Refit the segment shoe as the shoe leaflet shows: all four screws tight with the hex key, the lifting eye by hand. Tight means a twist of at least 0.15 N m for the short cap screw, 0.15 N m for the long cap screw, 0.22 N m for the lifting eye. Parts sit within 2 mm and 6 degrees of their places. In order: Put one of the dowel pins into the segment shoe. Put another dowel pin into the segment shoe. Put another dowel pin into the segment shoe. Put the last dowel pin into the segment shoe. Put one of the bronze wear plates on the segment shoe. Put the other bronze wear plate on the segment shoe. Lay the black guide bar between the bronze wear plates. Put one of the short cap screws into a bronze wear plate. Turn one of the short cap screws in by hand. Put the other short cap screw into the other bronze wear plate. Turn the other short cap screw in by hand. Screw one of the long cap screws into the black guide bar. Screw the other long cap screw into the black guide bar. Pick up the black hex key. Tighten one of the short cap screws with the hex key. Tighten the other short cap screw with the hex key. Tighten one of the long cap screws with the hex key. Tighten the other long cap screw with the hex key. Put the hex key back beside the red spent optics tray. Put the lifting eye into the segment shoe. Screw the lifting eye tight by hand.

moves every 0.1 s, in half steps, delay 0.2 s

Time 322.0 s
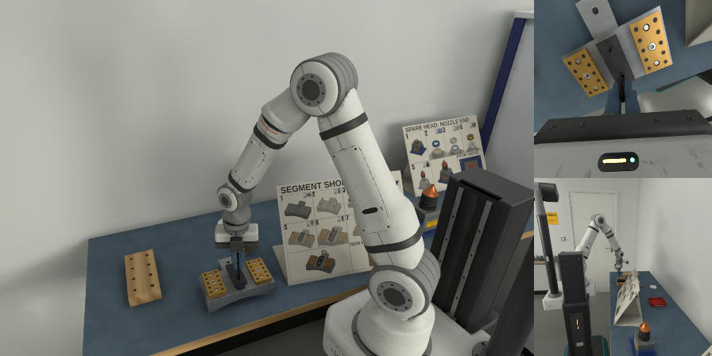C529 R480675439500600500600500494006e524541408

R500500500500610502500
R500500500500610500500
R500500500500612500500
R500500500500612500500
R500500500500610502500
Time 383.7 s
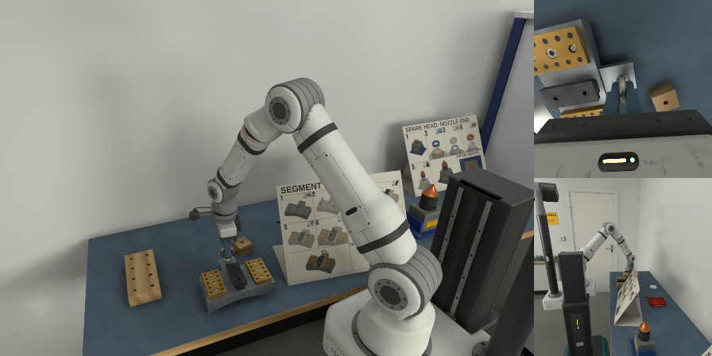C529 R469687466500600500474500597010e513556426

hold
hold
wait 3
R500502500
R500504500
R500506500
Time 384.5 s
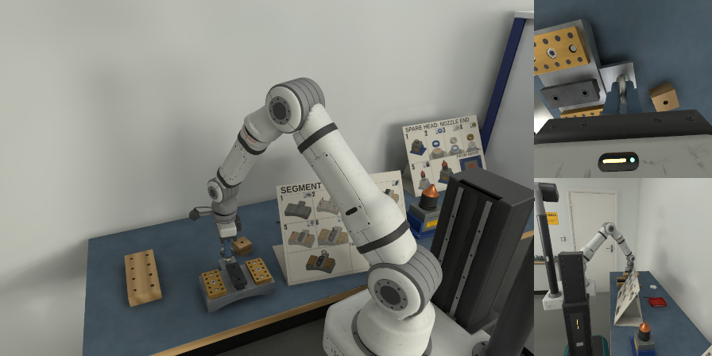C529 R469686466500600500474500597010e513556426

R500506500
R500504500
R500504500
R500504498502500500500
hold
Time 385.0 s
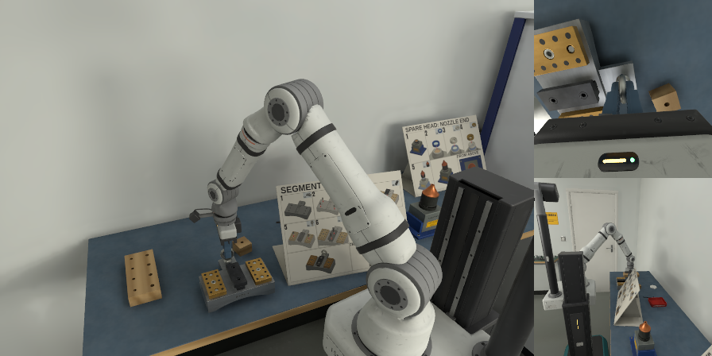C529 R469688466500600500474500597010e513557427

R500506498
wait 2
R500506500
hold
R502504498
R502506496
R500506496
hold
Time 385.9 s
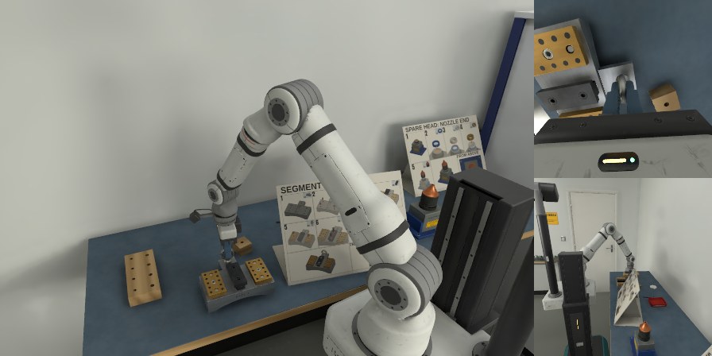C529 R469688467500600500474500597010e513557427

hold
R498506496
hold
R496506498
R498506500
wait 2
R498504502
R500504502
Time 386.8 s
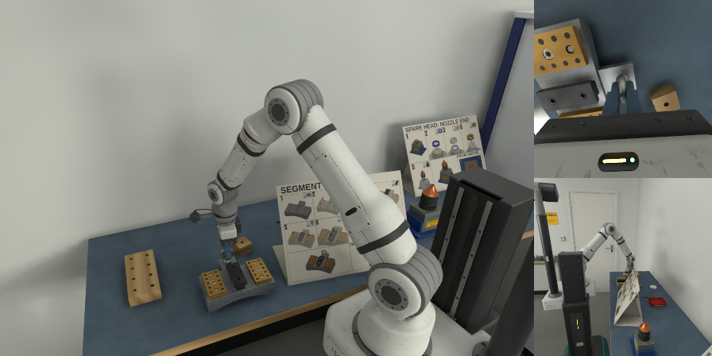C529 R469688467500600500474500597010e512557427

R502506502
hold
R504506500
hold
R506504498
hold
R506506496
R504506494
R504506492
